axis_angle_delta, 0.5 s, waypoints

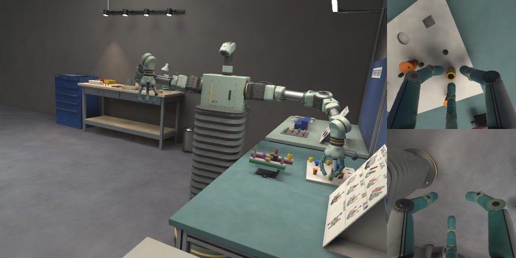R 284 -420 270, 0 0 -100, 1 -100 0, 63, tips 0 -39 147, 34 20 147, -34 20 147. L 377 648 43, 0 0 -100, 100 3 0, 37, tips 0 27 147, 23 -13 146, -23 -13 146. Base. Camera 1818 453 513, -92 -33 -23, -36 93 7

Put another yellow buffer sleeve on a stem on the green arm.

right position: 0.0 0.0 0.0; rotation: 0.93 -0.35 -0.14 0.1; gripper: 6.2; thumb: 0.0 -0.1 0.0; index: 0.0 0.0 0.0; middle: 0.0 0.0 0.0
left position: 0.0 0.0 -0.3; rotation: 0.07 -1.00 0.04 0.1; gripper: 1.8; thumb: 0.0 -1.2 -0.4; index: -1.3 0.7 -0.5; middle: 1.3 0.7 -0.5
base: 0.0 0.0 0.0
